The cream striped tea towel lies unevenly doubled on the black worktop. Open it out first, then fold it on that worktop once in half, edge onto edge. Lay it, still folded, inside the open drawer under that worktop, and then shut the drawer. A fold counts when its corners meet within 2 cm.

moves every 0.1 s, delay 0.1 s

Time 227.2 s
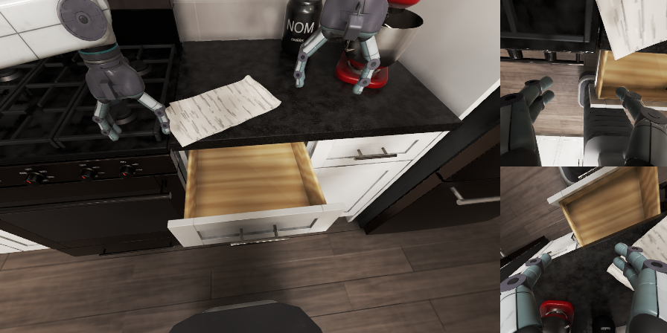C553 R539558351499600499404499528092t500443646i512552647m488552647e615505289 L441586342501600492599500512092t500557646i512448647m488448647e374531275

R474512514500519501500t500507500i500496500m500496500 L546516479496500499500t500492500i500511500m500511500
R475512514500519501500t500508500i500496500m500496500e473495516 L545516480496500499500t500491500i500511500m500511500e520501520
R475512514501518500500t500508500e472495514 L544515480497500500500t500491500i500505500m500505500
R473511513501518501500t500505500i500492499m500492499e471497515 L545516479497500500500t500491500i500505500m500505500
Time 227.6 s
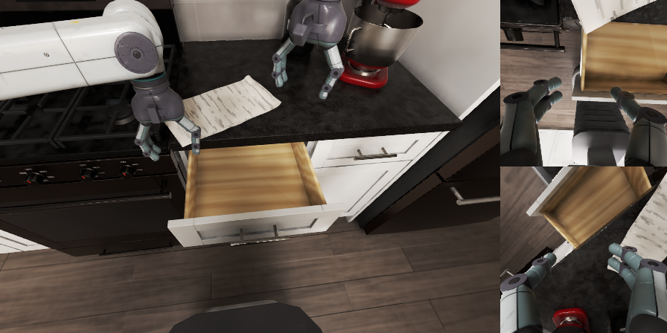C553 R528564358498600499416499554076t500451646i512544647m488544647e604503295 L461593334501599486599500512070t500548646i512461647m488461647e381532283

R474512513500518501500t500499500i500499500m500499500 L542516480496500499500t500492500
R475511514500518501500t500499500i500499500m500499500 L540514482496500499500t500502500e525498517
R475511514501518501500t500502499i500503500m500503500 L534511485497500499500t500493499i500509499m500509499e527481512
R474511513501519501500t500503500 L526508488t500497500i500501500m500501500e525474507
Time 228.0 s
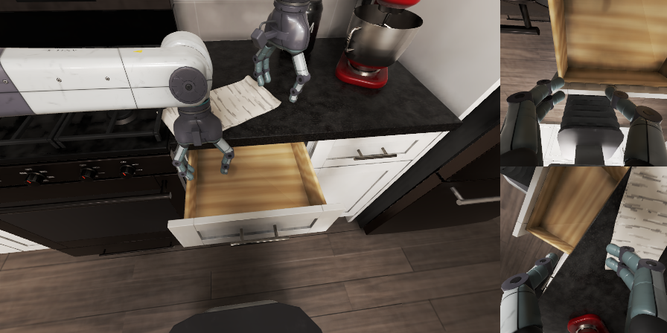C553 R516569365498600500433499575071t500453646i512541647m488541647e592502301 L479600326502598480599501512061t500542646i512464647m488464647e392532291

R474511513501519501500t500502500 L515504492t500495500i500499500m500499500e516482503
R473512513500518500500 L506501495499500499500t500498500e508494502
R472512514500518500500
R473512514500518501500
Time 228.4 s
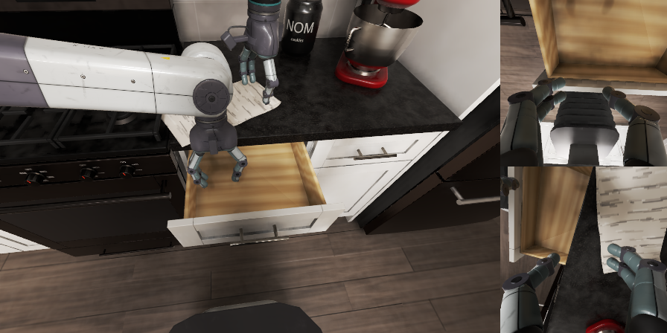C553 R505575371498600500456499590070t500456646i512543646m488543646e579503306 L485602323502598479599500512055t500537646i512465647m488465647e399524293

R475512514501519501500
R475511513501519501500e466511509
R474511513501518501500e464512507
R474511513501518501500
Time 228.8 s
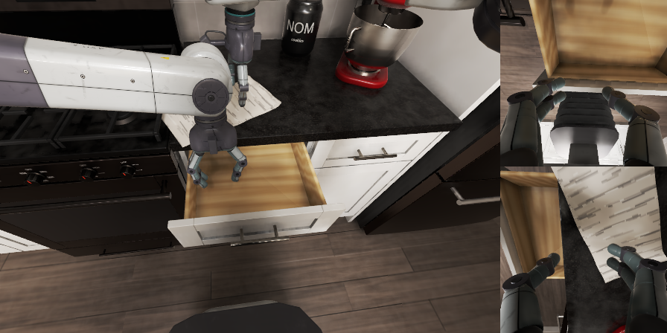C553 R493581378497600501484498599070t500456646i512543646m488543646e566507310 L485602323503598479599500512055t500537646i512465647m488465647e399524293

R475512513500518501500
R475511514500518500500
R477510512500517500500
R480509510501515501500
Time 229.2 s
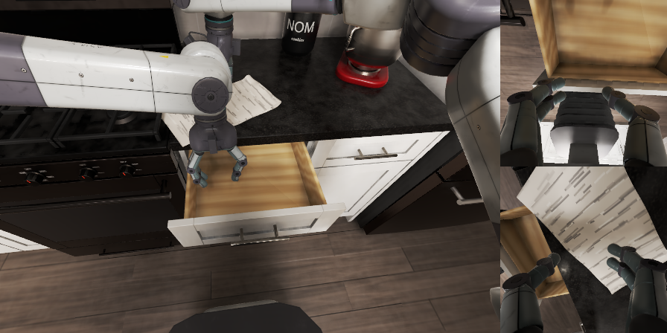C553 R482586384497600501511499599070t500456646i512543646m488543646e552514312 L485602323503598479599500512055t500537646i512465647m488465647e399524292

R487505507501510501500
R495501502
R500499499
hold
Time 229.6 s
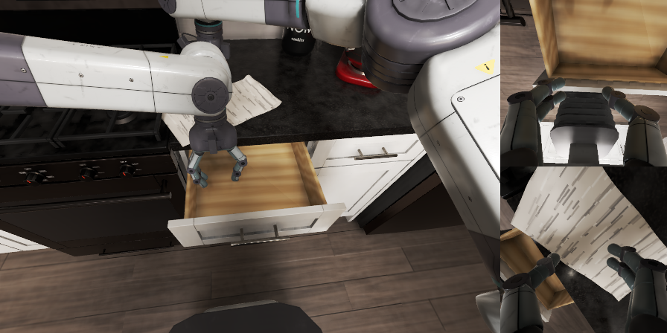C553 R477588387497600502523499597070t500456646i512543646m488543646e543519312 L485602323503598479599500512055t500537646i512465647m488465647e399524292

hold
hold
R501498498
R502497497 L501498498
hold
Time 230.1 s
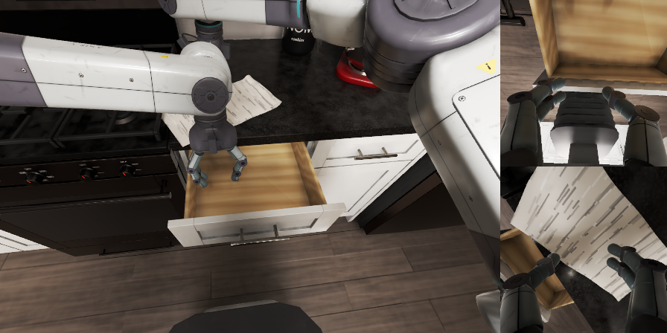C553 R477588387496600502522498597070t500456646i512543646m488543646e543519312 L485602323503598479599500512055t500537646i512465647m488465647e399524292

hold
hold
R501513499e495508501 L501512498e504502503
R501526499e494513503 L501526497e505502504
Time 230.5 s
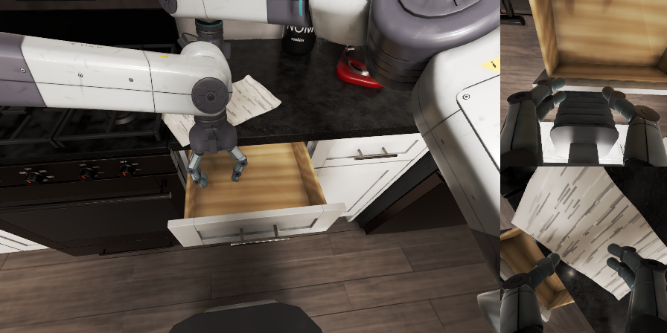C553 R478588386496600502522498597070t500456646i512543646m488543646e544519312 L485602323503598479599500512055t500537646i512465647m488465647e399524292

R501529499 L500532496e507504505
R501523499 L500532496e508507506
R501516498 L501531496e509505506
R501511498 L501530496e511503506
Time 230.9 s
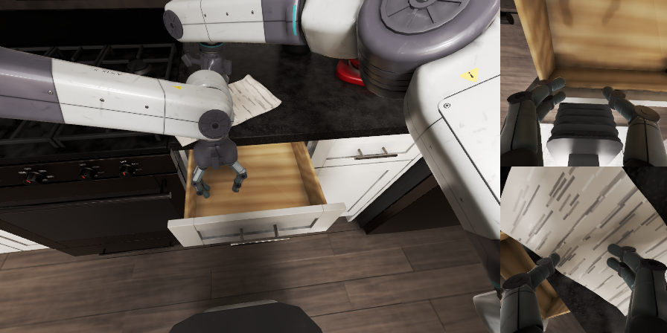C553 R478600386497600502522499597070t500456646i512543646m488543646e543523314 L485615322502598479599500512055t500537646i512465647m488465647e402525294

R502512498 L501528496e510505506
R501510499 L501523496e508505505
L500513498
R501501498
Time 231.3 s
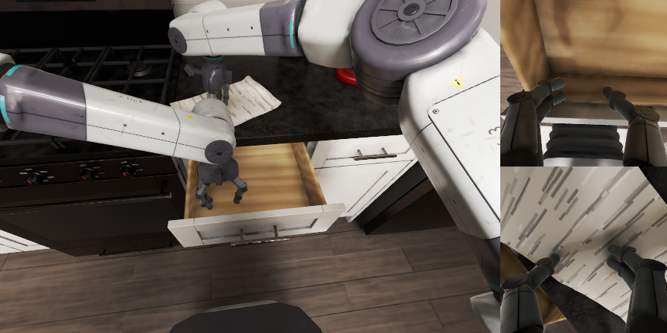C553 R478605387496600502522498597070t500456646i512543646m488543646e543525315 L485628321503598479599500512055t500537646i512465647m488465647e406527296

hold
L501498499
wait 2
R501501498
R501502498
hold
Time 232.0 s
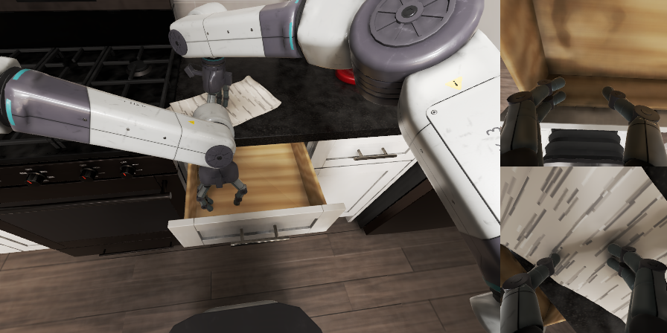C553 R478606387496600502522498597070t500456646i512543646m488544646e543525315 L485629321503598479599500512055t500537646i512465647m488465647e406527297

R501502499
Rm500499501
hold
R503502498500502500500 L501499497e502497500
R510502499500507500500e507505504 L502499487e513478499
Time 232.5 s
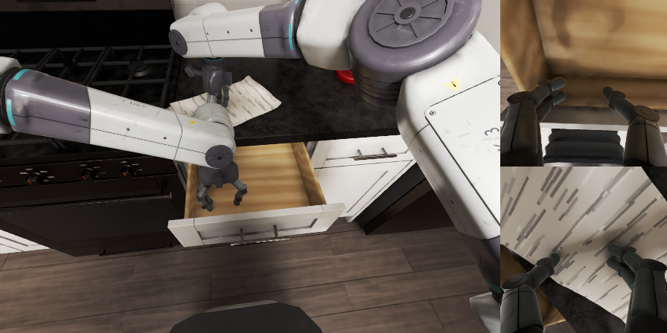C553 R478606387496600502522498597070t500456645i512543646m488543647e543526315 L485629321503598479599500512055t500537646i512465647m488465647e406527297

R518502500500512500500e516504505 L504498477e524462493
R523502501500514500500e517502505 L505498473e527458491
R524502501500515500500 L505498470e529463490
R523502501500516500500t500501500 L504499469e530467489
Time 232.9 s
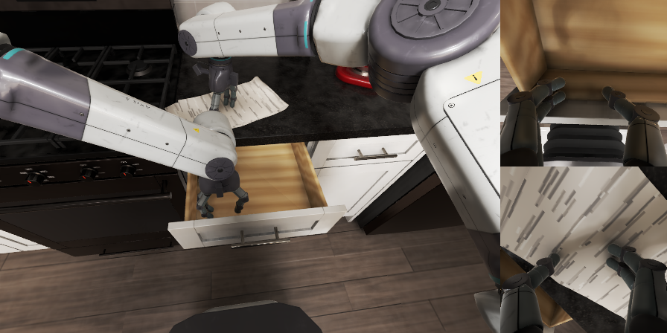C553 R483606387497600503536498593070t500455646i512543646m488542647e549524316 L486629313503598480599500511055t500537646i512465647m488464647e414513294

R522502501500516500500 L503499469e529472489
R521502500500514500500m500501500e513503503 L503498470e527476488
R519502500500512500500e515507504 L504498470e526479488
R512502500500508500500e509508504 L504499472e524483489
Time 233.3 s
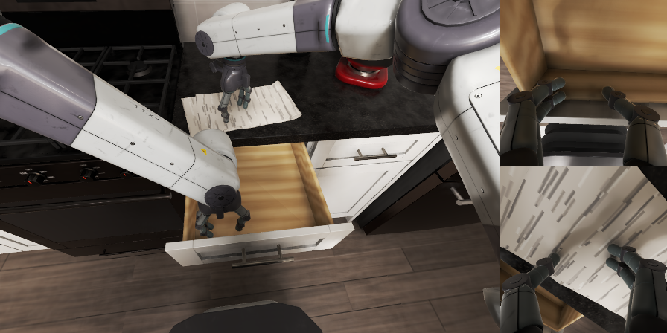C553 R492606389498600504556498583070t500455645i512543646m488542647e556521316 L487629301503598480599500511055t500537646i512465647m488465647e427499288

Rm500502500 L503499474e520487490
L502499484
Rt500502500 L501499492
R501502499
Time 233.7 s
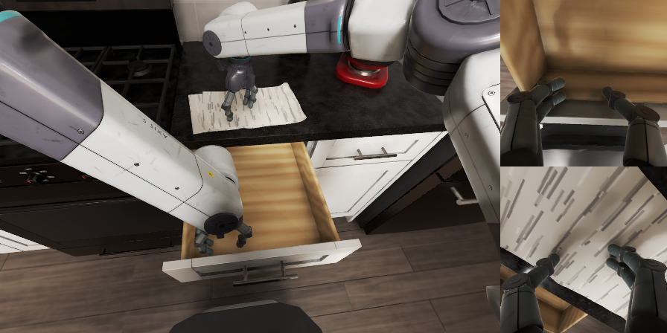C553 R494606389498600504562498579070t500455645i512543646m488542646e558522317 L488629292502598479599500511055t500537646i512465647m488465647e435492284

Rm500502501
R501499498t500504500i500497500m500498500 L500495499
R498483497t500509500i500491500m500492500 L500476502
R493468494t500512500i500488500m500488500 L500455506
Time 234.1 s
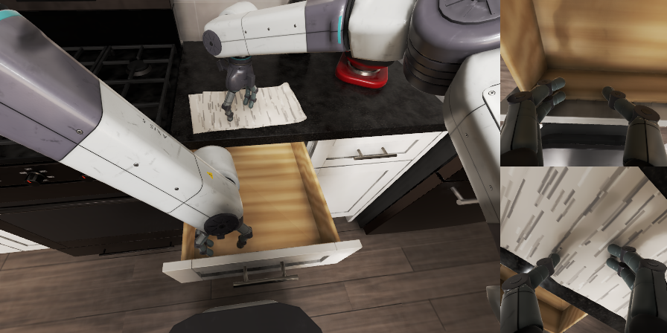C553 R495605389498600504562498579069t500456645i512543646m488542647e559522317 L488628292503598479599500511055t500537646i512465647m488465647e435492283

R479468485500500499500t500512500i500488500m500488500e485490495 L499445508
R467481477499500498500t500504500i500497500m500497500e473494495 L496445509501500500500
R463489476498500498500t500512497i500490498m500491498e471500495 L486452514503501500500
R467493479t500502500i500498500m500498500e475503497 L476460520506503500500
